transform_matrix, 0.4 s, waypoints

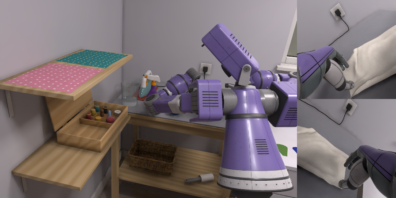R 453 -148 76, 5 -2 -100, 95 -30 5, 41, tips 15 19 125, 21 74 125, 4 75 126, -12 75 122. L 539 88 74, 5 -1 -100, -97 26 -5, 40, tips 15 -19 124, 21 -75 125, 4 -74 125, -13 -75 121. Base. Camera -860 556 676, 91 -12 -40, -11 -99 6
right matrix: 0.300 0.953 0.049 0.453 0.954 -0.299 -0.022 -0.148 -0.006 0.053 -0.999 0.076; gripper: 0.041; thumb: 0.015 0.019 0.125; index: 0.021 0.074 0.125; middle: 0.004 0.075 0.126; ring: -0.012 0.075 0.122
left matrix: -0.256 -0.966 0.048 0.539 -0.967 0.256 -0.013 0.088 0.000 -0.050 -0.999 0.074; gripper: 0.040; thumb: 0.015 -0.019 0.124; index: 0.021 -0.075 0.125; middle: 0.004 -0.074 0.125; ring: -0.013 -0.075 0.121
base: 0.000 0.000 0.000

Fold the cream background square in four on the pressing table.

right matrix: 0.096 0.994 0.050 0.492 0.995 -0.096 -0.003 -0.158 0.002 0.050 -0.999 0.112; thumb: 0.015 0.018 0.125
left matrix: -0.087 -0.995 0.052 0.570 -0.996 0.087 -0.004 0.068 -0.001 -0.052 -0.999 0.111; gripper: 0.041; thumb: 0.015 -0.019 0.125; index: 0.021 -0.074 0.125
